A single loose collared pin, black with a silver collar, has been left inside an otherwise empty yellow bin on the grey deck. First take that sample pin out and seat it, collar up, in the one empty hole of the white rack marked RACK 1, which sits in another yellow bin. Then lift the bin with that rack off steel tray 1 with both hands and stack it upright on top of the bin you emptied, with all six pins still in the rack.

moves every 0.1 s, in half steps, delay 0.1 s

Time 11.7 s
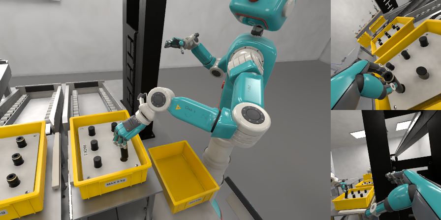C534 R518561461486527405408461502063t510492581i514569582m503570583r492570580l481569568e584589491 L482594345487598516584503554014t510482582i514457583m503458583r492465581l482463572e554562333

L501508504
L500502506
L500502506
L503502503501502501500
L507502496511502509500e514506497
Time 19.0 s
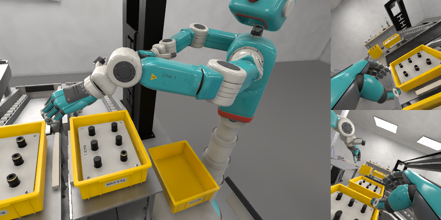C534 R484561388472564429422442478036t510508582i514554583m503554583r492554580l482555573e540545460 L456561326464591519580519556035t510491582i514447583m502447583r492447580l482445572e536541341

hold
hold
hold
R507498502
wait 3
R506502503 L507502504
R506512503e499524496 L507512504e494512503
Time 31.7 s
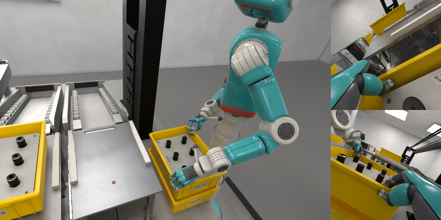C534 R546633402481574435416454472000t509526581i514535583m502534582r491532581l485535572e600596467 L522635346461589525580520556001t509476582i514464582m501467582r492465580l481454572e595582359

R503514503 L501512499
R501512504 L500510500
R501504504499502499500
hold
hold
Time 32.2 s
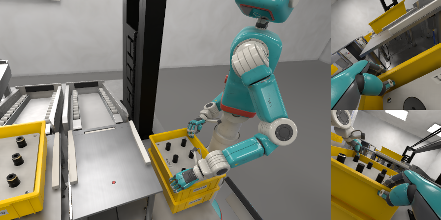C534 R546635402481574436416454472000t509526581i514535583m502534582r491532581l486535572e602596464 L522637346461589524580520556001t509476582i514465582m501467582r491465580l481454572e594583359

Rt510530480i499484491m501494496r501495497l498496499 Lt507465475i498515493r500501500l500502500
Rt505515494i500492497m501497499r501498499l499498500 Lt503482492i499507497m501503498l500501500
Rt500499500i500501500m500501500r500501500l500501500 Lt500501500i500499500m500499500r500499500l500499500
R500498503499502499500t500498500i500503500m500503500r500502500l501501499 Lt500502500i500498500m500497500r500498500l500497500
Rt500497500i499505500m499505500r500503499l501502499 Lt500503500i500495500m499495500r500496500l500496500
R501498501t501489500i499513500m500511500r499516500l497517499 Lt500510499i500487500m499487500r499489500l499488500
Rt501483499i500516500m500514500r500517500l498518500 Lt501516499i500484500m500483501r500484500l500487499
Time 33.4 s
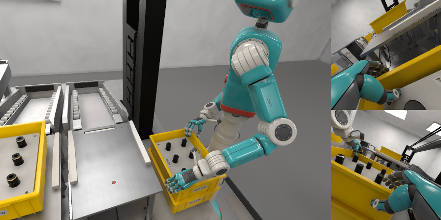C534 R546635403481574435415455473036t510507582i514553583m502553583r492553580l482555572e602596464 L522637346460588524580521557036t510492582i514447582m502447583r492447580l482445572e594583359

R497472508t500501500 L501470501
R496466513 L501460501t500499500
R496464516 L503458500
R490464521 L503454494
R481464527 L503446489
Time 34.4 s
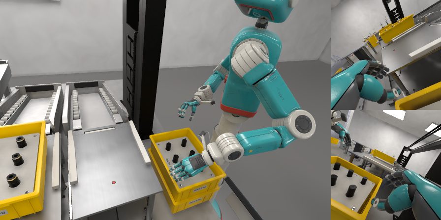C534 R536619415481574435415455473035t510508582i514553583m503553583r492554580l482555572e587588484 L523613340460588524580521557035t510492582i514447582m503446583r492447580l482445572e601575356

L503480494
R500498503
L503500500
hold
hold
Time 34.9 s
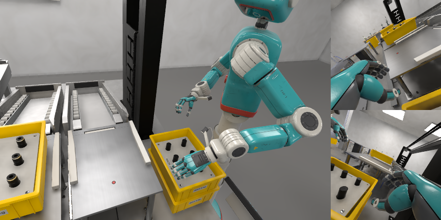C534 R534617418481574435415455473035t510508582i514553583m503553583r492554580l482555572e584585488 L523609338460588524580521557035t510492582i514447582m503446583r492447580l482445572e602571353

hold
R500500500 L500498497
hold
hold
hold
hold
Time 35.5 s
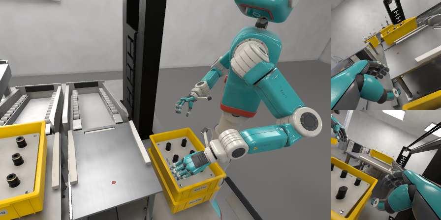C534 R534617418481574435415455473035t510508582i514553583m503553583r492554580l482555572e584586487 L523609338460588524580521557035t510492582i514447582m503446583r492447580l482445572e602571353

hold
hold
hold
hold
hold
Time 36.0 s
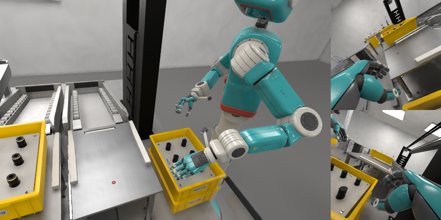C534 R534617418481574435415455473035t510508582i514553583m503553583r492554580l482555572e584586487 L523609338460588524580521557035t510492582i514447582m503446583r492447580l482445572e602571353

done
